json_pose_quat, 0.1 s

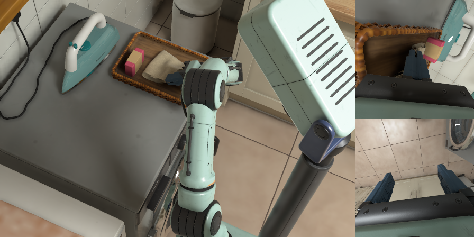R 295 -105 266, 0 0 -100, 0 100 0, 94. L 362 433 46, -4 81 -59, -3 59 81, 3. Camera -514 88 1354, 49 17 -85, 41 -91 5
{"right": {"position": [0.295, -0.105, 0.266], "rotation": [0.000, 0.000, 1.000, 0.000], "gripper": 0.094}, "left": {"position": [0.362, 0.433, 0.046], "rotation": [0.011, 0.023, -0.892, -0.452], "gripper": 0.003}}

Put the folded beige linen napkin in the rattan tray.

{"left": {"position": [0.358, 0.427, 0.037], "rotation": [0.007, 0.013, -0.896, -0.445], "gripper": 0.000}}
